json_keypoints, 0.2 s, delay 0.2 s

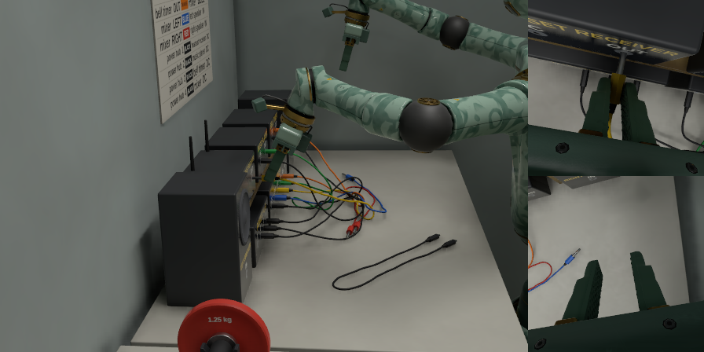R 664 -208 293, 25 8 -97, 31 -95 0, 30. L 596 428 163, 41 13 -90, 31 -95 0, 12. Base. Camera -57 1758 622, 43 -85 -30, -90 -44 -4
{"right": {"points": [634.1, -217.5, 408.5, 656.1, -183.9, 292.8, 671.6, -231.2, 292.7]}, "left": {"points": [546.7, 412.0, 270.8, 601.2, 412.3, 162.7, 591.3, 443.2, 162.6]}, "base": [0.0, 0.0, 0.000]}

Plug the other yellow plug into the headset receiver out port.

{"right": {"points": [634.2, -217.9, 408.5, 656.2, -184.3, 292.7, 671.7, -231.6, 292.6]}, "left": {"points": [556.1, 414.6, 271.2, 608.9, 420.7, 163.1, 602.8, 439.8, 163.0]}}
